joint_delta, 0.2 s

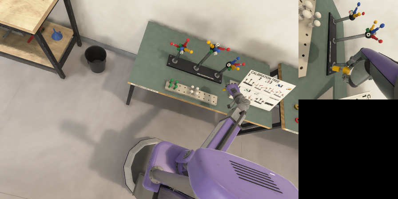R joints 28 82 88 56 -47 -116, 726 -218 911, 58 -26 -77, 60 77 20, 17, tips 14 29 122, 24 62 123, 6 61 123, -8 29 64, -17 31 57. Torso joints 629. Base. Camera -45 424 1960, 38 -7 -92, 31 -93 20

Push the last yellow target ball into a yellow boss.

R521488520598485486485t503531486i497482494m500484492r500500499l501500501 B500500500
